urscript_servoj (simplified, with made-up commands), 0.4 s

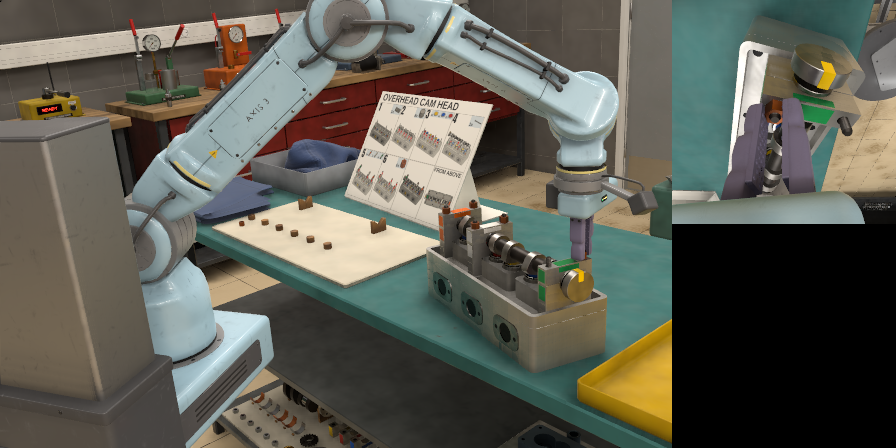R joints 74 44 6 80 -24 67 -155, 264 -564 165, 0 0 -100, -94 33 0, 12. Torso joints 502. Base. Camera -688 -627 535, 87 39 -32, 38 -92 -9
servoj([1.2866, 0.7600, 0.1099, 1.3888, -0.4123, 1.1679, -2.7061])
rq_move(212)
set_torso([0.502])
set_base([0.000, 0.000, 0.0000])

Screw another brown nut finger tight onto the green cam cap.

servoj([1.2245, 0.7543, 0.0099, 1.3990, -0.3274, 1.1577, -2.3434])
rq_move(254)
set_base([0.000, 0.000, 0.0004])
